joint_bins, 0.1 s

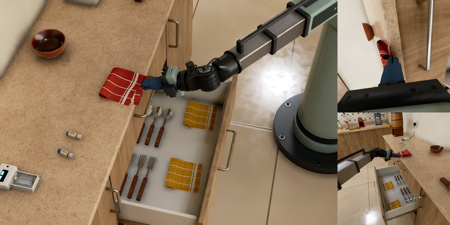R joints -6 85 119 119 -66 -52 -11, 924 -63 443, 66 -66 -37, -26 26 -93, 2. Camera 1451 991 1770, -31 -54 -78, -86 51 -1

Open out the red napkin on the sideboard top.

128 128 128 128 128 128 128 0
